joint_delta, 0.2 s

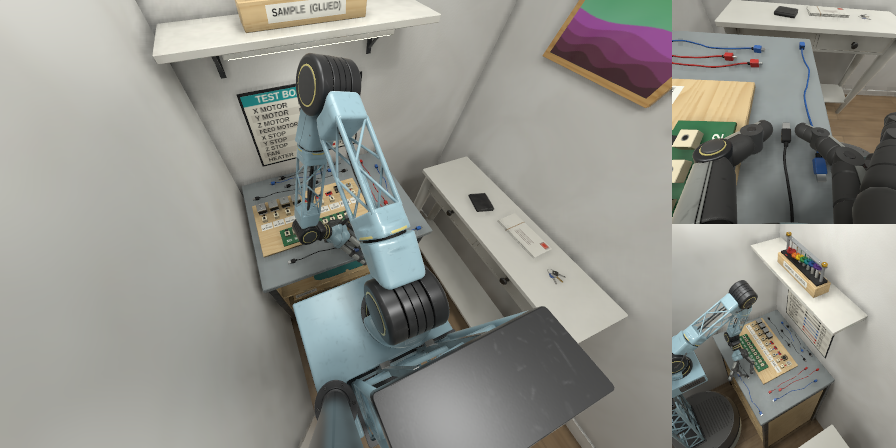R joints 2 57 20 136 -84 69 -76, 425 -100 38, -4 -81 -58, -100 4 1, 29, tips 0 -27 176, 30 125 156, 0 25 178, -30 124 158. Torso joints 612. Base. Camera 5 177 900, 50 -20 -84, -37 -93 0

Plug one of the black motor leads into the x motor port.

R499504499499498499503501t500500500i500500500m500500500r500501499 B500500500
